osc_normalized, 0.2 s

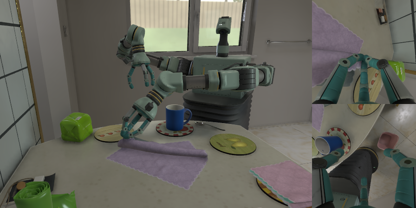R 410 -261 170, 10 23 -97, -63 -74 -23, 105, tips 0 -61 147, 53 30 146, -52 30 147. L 715 -128 64, 67 -32 -67, 60 -29 74, 0, tips 0 4 148, 8 -3 148, -7 -4 148. Camera 1248 339 393, -81 -51 -30, -53 85 -1

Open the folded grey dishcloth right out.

[0.000, 0.000, 0.000, 0.000, 0.000, 0.000, -0.48, 0.000, 0.000, 0.000, 0.000, 0.000, 0.000, 0.000, 0.000, 0.000, 0.003, -0.003, -0.110, 0.000, 0.000, 0.000, 0.99, 0.000, 0.000, 0.000, 0.000, 0.000, 0.000, 0.000, 0.000, 0.000]
